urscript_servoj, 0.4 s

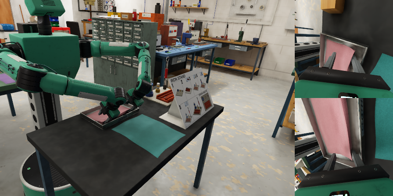R joints 89 4 -110 72 -53 88 150, 506 56 858, -58 -2 -81, 81 1 -58, 52. L joints 95 41 -116 92 119 -91 135, 503 254 860, -59 0 -81, 81 1 -59, 52. Torso joints 602. Base. Camera 1272 -530 1404, -57 72 -40, 77 64 6
servoj([1.5557, 0.0659, -1.9141, 1.2586, -0.9188, 1.5301, 2.6261]) # right
rq_move(135) # right
servoj([1.6517, 0.7142, -2.0326, 1.6004, 2.0853, -1.5954, 2.3523]) # left
rq_move(135) # left
set_torso([0.602])
set_base([0.000, 0.000, 0.0000])

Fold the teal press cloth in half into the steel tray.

servoj([1.5855, 0.0562, -1.8946, 1.2130, -0.8958, 1.5833, 2.6093]) # right
rq_move(124) # right
servoj([1.6808, 0.7002, -2.0098, 1.5594, 2.1090, -1.6508, 2.3423]) # left
rq_move(125) # left
set_base([0.000, 0.000, 0.0002])
